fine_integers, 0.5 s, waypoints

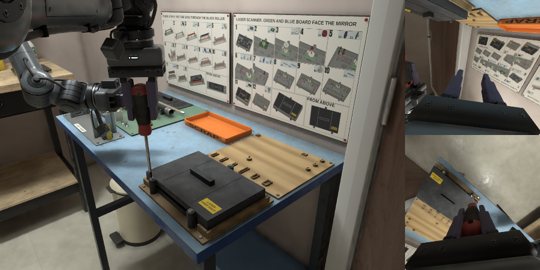R 215 -105 188, -1 0 -100, -78 63 1, 31. L 317 54 162, 70 -71 0, 71 70 0, 44. Base. Camera -34 -605 385, 56 72 -41, 78 -63 -3
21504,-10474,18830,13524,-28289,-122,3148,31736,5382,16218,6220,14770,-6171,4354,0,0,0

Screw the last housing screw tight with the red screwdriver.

21920,-10577,18848,26616,-16639,1,11,31688,5364,16199,6221,14770,-6180,4354,5,6,0
